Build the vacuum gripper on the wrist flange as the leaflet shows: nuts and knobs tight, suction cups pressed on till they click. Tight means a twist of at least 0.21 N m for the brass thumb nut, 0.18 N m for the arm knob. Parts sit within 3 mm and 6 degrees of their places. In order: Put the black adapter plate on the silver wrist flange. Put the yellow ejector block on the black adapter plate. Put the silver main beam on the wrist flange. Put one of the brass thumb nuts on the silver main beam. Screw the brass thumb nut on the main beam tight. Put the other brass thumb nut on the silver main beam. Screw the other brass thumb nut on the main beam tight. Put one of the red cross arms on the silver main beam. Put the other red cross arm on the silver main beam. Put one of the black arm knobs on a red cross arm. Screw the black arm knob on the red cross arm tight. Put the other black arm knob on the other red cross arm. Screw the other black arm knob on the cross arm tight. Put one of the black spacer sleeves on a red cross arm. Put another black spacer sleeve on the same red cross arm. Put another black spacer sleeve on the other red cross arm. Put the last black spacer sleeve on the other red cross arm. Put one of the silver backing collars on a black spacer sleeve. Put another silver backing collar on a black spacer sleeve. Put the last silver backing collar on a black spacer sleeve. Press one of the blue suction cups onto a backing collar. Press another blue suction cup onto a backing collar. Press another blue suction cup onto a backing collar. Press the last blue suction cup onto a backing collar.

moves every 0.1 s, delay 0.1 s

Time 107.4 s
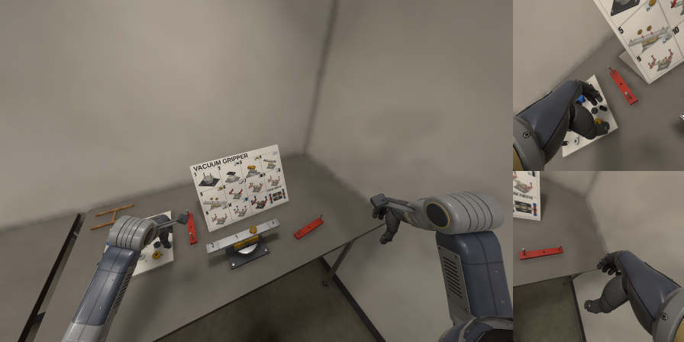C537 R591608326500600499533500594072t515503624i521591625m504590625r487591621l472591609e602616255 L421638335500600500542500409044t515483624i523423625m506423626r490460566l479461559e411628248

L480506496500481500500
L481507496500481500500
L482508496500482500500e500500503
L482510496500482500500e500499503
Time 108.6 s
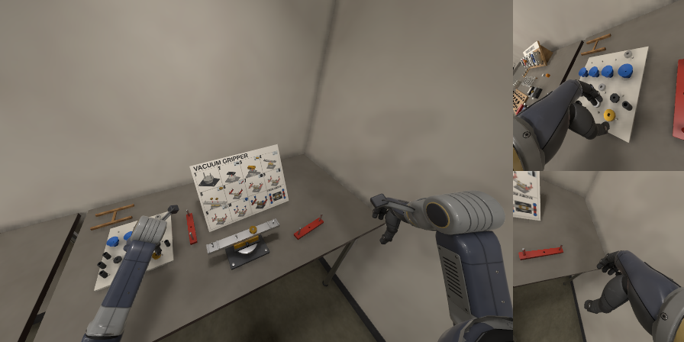C537 R591608326500600499533500594072t515503624i521591625m504590625r487591621l472591609e602616255 L404653333500600500592500462044t515483624i523423625m506423626r490460566l479461559e416631250

L500503499500499500500
hold
hold
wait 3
L500499500
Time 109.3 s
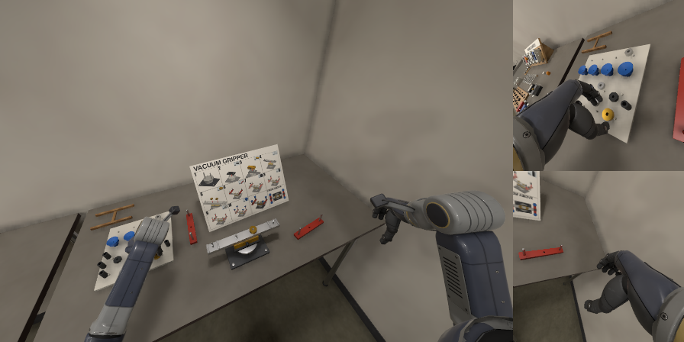C537 R591608326500600499533500594072t515503624i521591625m504590625r487591621l472591609e602616255 L404654333500600500593500463044t515483624i523423625m506423626r490460566l479461559e417631250

hold
hold
hold
L500506499
L500512499
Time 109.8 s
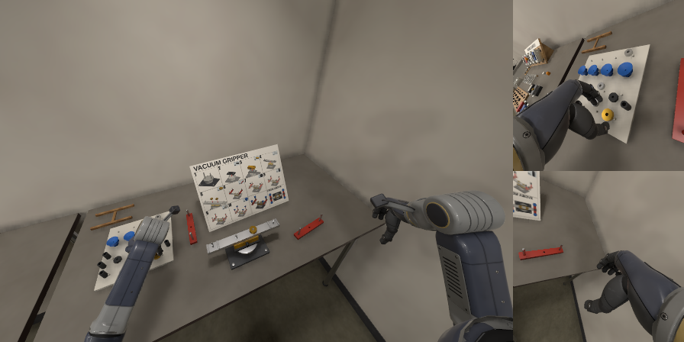C537 R591608326500600499533500594072t515503624i521591625m504590625r487591621l472591609e602616255 L404654333500600500593500463044t515483624i523423625m506423626r490460566l479461559e417631250

L500514499e502501496
L500513499
L499511499
L499508499
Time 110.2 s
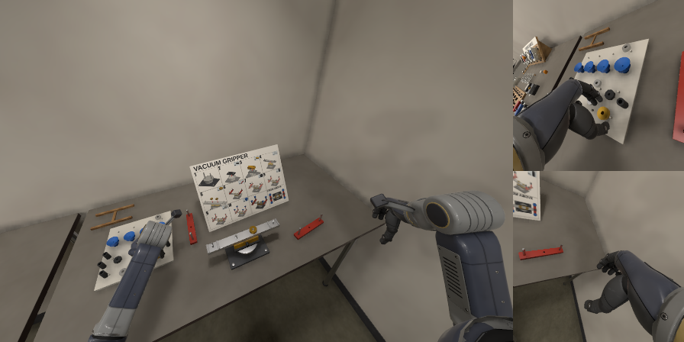C537 R591608326500600499533500594072t515503624i521591625m504590625r487591621l472591609e602616255 L404660333500600499593500463044t515483624i523423625m506423626r490460566l479461559e418632248

L500504499
L500501499
hold
hold
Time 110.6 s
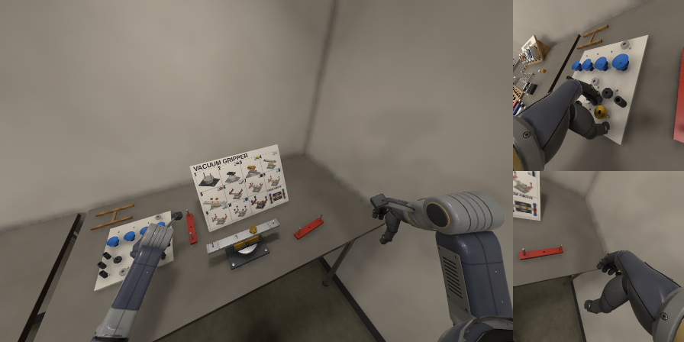C537 R591608326500600499533500594072t515503624i521591625m504590625r487591621l472591609e602616255 L404662333500600500593500463044t515483624i523423625m506423626r490460566l479461559e419632248

Lt500492500i500508500m500509500
Lt500489500i500512500m500513500
Lt500489500i500512500m500511499
Lt500497500i500505500
Li500500499m500502499
